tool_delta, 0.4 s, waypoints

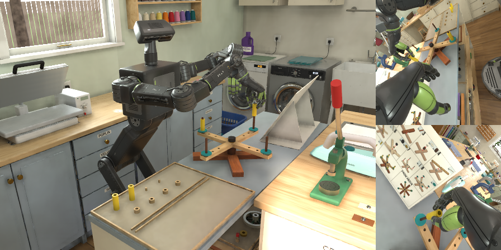R 297 462 1419, 0 100 -1, 98 0 -17, 13, tips 15 33 124, 24 60 125, 7 61 125, -10 43 58, -21 41 52. L 221 457 1671, -1 100 0, 12 0 99, 72, tips 15 -3 124, 21 -90 125, 4 -90 126, -12 -91 121, -28 -93 108. Base. Camera 663, -1 36 93, 100 2 0

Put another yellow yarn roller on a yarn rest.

R499500504500500500487t500506499i500499500m500496498r500500500l500500500 L500500500500500500499t500500501i500500501m500500500r500500500l500500500 B500500500
